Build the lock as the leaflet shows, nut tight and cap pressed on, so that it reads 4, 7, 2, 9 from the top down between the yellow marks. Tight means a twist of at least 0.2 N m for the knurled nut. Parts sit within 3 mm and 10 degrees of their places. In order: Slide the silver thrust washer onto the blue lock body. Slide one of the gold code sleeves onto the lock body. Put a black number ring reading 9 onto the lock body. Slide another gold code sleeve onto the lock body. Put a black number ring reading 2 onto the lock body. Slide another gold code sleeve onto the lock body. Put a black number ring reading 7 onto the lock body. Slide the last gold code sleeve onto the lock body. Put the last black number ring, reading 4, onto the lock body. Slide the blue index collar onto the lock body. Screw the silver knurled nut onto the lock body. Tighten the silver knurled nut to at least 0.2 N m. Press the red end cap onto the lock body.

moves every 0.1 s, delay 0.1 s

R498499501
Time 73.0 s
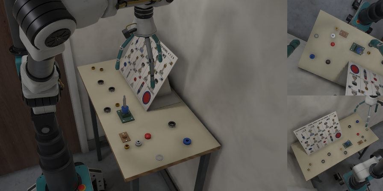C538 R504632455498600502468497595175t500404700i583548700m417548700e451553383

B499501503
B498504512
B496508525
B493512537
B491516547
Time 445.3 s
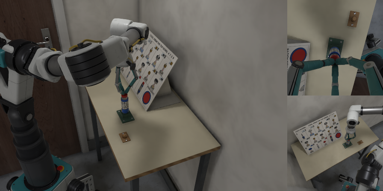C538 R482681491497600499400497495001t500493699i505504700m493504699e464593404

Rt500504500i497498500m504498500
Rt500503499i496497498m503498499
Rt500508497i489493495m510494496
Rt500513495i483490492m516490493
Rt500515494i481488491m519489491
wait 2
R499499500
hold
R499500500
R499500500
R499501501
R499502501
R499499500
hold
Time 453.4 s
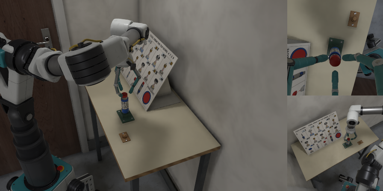C538 R482682492497600499400497495038t500474699i522513700m478513699e464593404

R498506500
R499507500
R499506500
R498505500
R498503500
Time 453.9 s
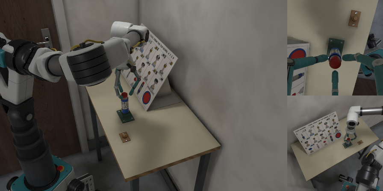C538 R482685492497600499400497495038t500474699i522513700m478513699e465593404

R498502500
hold
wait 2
Rt500503500i497499500m502499500
Rt500505500i496497500m504498500
Ri496497500m504498500
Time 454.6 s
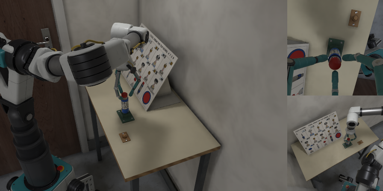C538 R482686492497600499400497495037t500475699i522513700m478512699e465593404

Rt500505500i496497500m504498500
Rt500505500i495498500m504498500
Rt500505500i495498500m504497500
Rt500501499i498499499m502499499
Rt500505498i493496497m507496497
Rt500509497i488493495m512493495
Rt500511497i486492495m514492495
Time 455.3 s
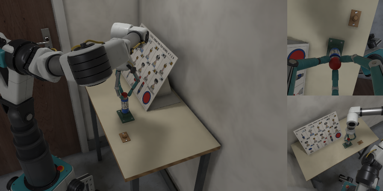C538 R482686492497600499400497495023t500482699i515509699m484510699e465593404

hold
Rm513492495
hold
R498498500
R498497500
R498496500
hold
R498496500
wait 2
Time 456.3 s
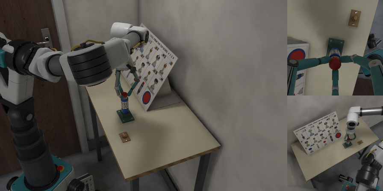C538 R482685492497600499400497495023t500482699i515508699m484510699e465593404

hold
hold
Rm512491496
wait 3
R499499500
hold
R498500500
hold
R498499500
hold
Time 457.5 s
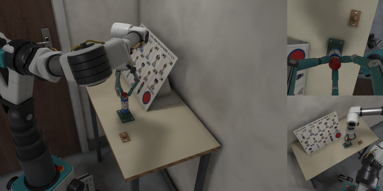C538 R482686491497600499400497495023t500482699i515508699m484509699e465593404

hold
Rt500505499i494496498m507495498
Rt500499500i500500501m501500500
Ri501501500m499500500
Rt500499500i501501500m498501500
Rt500498500i501501499m498501500
Rt500497500i502501500m498501500
Rt500492500i508505500m493504500
Rt500492500i508505500
hold
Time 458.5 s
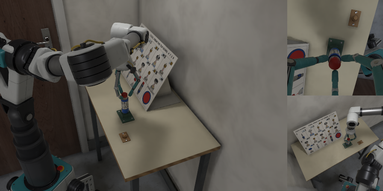C538 R482686491497600499400497495041t500472699i523513700m476514700e465593404

hold
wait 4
R499493500
R499486500
R499475500
R500467499
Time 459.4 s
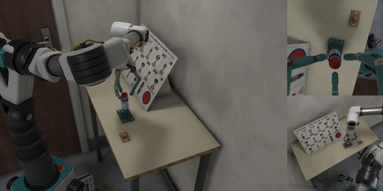C538 R482683491497600499400497495045t500470699i525515699m475514700e464592404

R501462492
R501462482t500497500i503501500m497502500
R501467470t500492500i507504500m492504500
R502473462500501500500t500487500i512507500m488507500
R503478459t500487500i512507500m488507500
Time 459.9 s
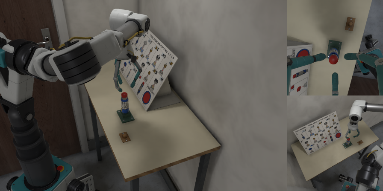C538 R484669485497600499400497495057t500465700i530517699m470517700e453589397

R503482458e467517473
R506485457e473526473
R509488456
R509491458499500499500
R508493463
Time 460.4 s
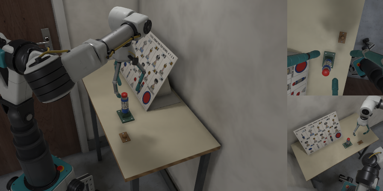C538 R487662467497600500400497496079t500454699i540523699m460523700e439596387

R505495472
R503496481
R502498490
hold
R499499499
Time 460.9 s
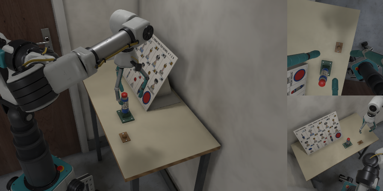C538 R489661456498600499400498496079t500454699i540523699m460523700e433598384

R499499500500500500500
hold
hold
hold
hold
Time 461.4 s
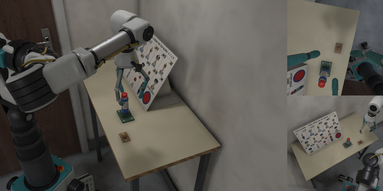C538 R489661456498600499400498496079t500454699i540523699m460523700e433598384

hold
hold
hold
hold
hold
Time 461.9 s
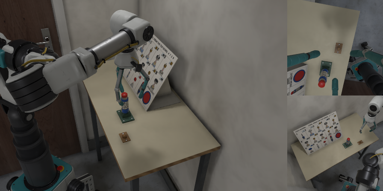C538 R489661456498600499400498496079t500454699i540523699m460523700e433598384

done
